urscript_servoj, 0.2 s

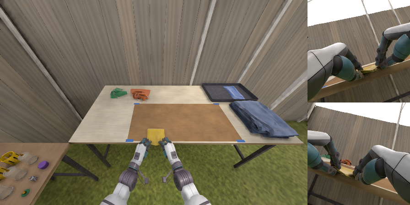R joints -17 12 -16 111 14 7 3, 480 -60 821, 73 38 -57, 62 0 79, 0, tips 19 52 153, 35 62 155, 5 67 155. L joints -16 11 -18 108 12 11 4, 479 35 816, 74 -40 -54, -59 0 -81, 0, tips 21 -49 155, 30 -68 156, 6 -68 156. Torso joints 564. Base. Head 0 42. Camera 117 0 1552, 74 0 -67, 0 -100 0
servoj([-0.2990, 0.2063, -0.2730, 1.9370, 0.2485, 0.1272, 0.0515]) # right
rq_move(255) # right
set_thumb([0.019, 0.052, 0.153]) # right
set_index([0.035, 0.062, 0.155]) # right
set_middle([0.005, 0.067, 0.155]) # right
servoj([-0.2776, 0.2003, -0.3155, 1.8905, 0.2141, 0.1969, 0.0727]) # left
rq_move(255) # left
set_thumb([0.021, -0.049, 0.155]) # left
set_index([0.030, -0.068, 0.156]) # left
set_middle([0.006, -0.068, 0.156]) # left
set_torso([0.564])
set_base([0.000, 0.000, 0.0000])
set_head([-0.0012, 0.7323])

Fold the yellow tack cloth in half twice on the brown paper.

set_thumb([0.025, 0.079, 0.142]) # right
set_index([0.029, 0.046, 0.148]) # right
set_middle([0.006, 0.056, 0.150]) # right
set_thumb([0.023, -0.069, 0.148]) # left
set_index([0.029, -0.054, 0.151]) # left
set_middle([0.006, -0.061, 0.152]) # left
set_head([-0.0012, 0.7308])
